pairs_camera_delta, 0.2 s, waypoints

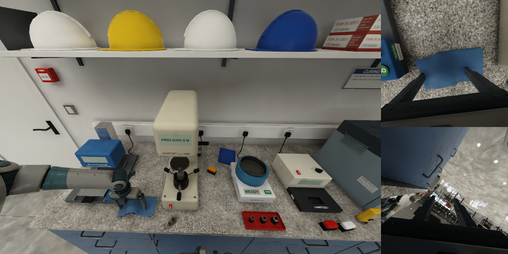R -82 644 581, -96 21 17, 11 88 -45, 60. L -325 452 719, 0 83 56, 100 1 -2, 128. Camera 1659, 0 -83 -56

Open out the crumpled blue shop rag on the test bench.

L: position x=+0 y=-10 z=-8 rotation rx=+0.1 ry=+0.0 rz=+0.1 grip=+1
